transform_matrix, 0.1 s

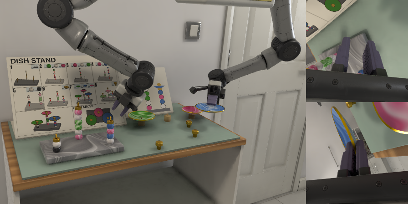R 122 -94 916, -64 63 -44, 31 -30 -90, 4. L 104 331 945, 54 23 -81, -54 -64 -54, 26. Base. Camera -898 745 1304, 84 -46 -29, -46 -88 5
right matrix: 0.700 0.315 -0.641 0.122 0.714 -0.304 0.630 -0.094 0.003 -0.899 -0.438 0.916; gripper: 0.004
left matrix: 0.646 -0.536 0.543 0.104 -0.729 -0.645 0.231 0.331 0.226 -0.545 -0.807 0.945; gripper: 0.026
base: 0.000 0.000 0.000

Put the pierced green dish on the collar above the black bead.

right matrix: 0.700 0.316 -0.640 0.122 0.714 -0.304 0.631 -0.094 0.005 -0.899 -0.439 0.916; gripper: 0.000
left matrix: 0.527 -0.568 0.632 0.107 -0.823 -0.528 0.211 0.304 0.214 -0.631 -0.745 0.933
